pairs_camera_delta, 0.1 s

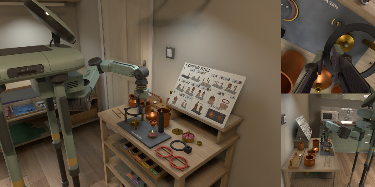R 6 106 1304, 0 92 38, -92 -14 36, 17. Base. Camera 715, 0 -93 -38

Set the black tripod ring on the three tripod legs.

position x=+1 y=+10 z=+1 rotation rx=-0.3 ry=-0.2 rz=-0.3 grip=-7 | base forward=+0 left=+0 turn_left=+0.0
